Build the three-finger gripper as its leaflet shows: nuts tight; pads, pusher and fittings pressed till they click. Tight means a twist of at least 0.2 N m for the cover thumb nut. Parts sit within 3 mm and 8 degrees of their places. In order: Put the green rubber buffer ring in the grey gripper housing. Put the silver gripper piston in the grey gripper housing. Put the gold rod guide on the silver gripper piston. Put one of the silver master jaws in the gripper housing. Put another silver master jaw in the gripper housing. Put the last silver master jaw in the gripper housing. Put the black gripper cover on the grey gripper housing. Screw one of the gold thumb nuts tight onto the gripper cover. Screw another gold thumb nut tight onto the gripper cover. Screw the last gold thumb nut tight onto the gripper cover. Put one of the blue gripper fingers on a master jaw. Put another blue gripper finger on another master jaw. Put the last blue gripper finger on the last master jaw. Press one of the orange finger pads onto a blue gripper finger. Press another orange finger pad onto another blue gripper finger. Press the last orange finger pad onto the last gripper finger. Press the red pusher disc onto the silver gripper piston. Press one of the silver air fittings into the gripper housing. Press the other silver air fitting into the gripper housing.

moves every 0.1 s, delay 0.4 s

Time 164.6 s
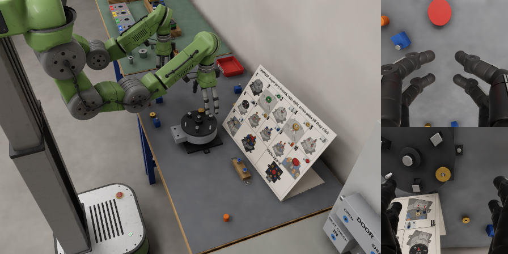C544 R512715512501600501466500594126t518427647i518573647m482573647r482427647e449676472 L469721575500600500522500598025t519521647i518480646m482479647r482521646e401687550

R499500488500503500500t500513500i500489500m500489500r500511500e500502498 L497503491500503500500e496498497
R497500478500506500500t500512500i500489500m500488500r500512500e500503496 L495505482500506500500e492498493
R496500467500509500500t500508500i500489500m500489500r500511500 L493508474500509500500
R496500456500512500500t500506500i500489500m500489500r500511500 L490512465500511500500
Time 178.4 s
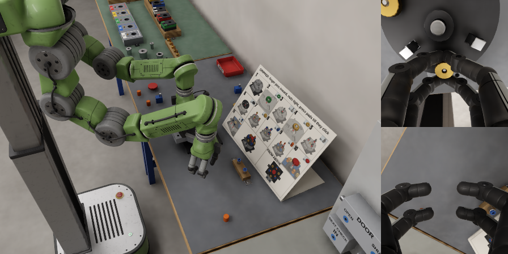C544 R509720431500600500547500588029t518477630i518523631m482523631r482477630e438684443 L492726492500600500511500401000t519503646i518493646m482495647r482506647e422677521

L499499501500528500500
L499499501500514500500
hold
hold
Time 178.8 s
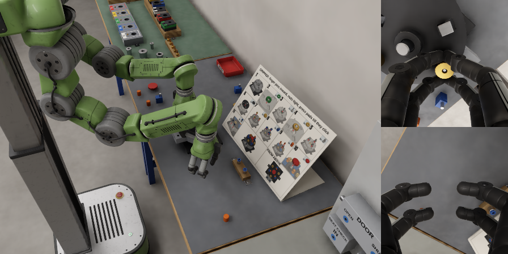C544 R509720431500600500547500588029t518477630i518523631m482523631r482477630e438684443 L492726492500600500445500416000t519503646i518493646m482496647r482506647e421675521

hold
L499500501500491500500t499489494i500517491m500517490r500482490
L499500501500481500500t499499498i500507496m500506496r500493496
L499499501500466500500t499509500i500495499m500493499r500506499
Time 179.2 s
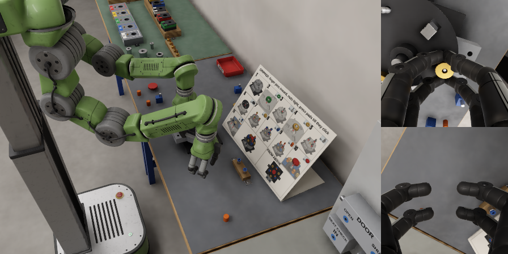C544 R509720431500600500547500588029t518477630i518523631m482523631r482477630e438684443 L492726492500600500419500441000t519503646i518493646m482496647r482506647e421674521

L499499501500453500500t499512501i500490501m500489500r500511500
L499499501500447500500
L499499500500447499500t500507501r500509502
L499499500500446499500t500502500r500504501
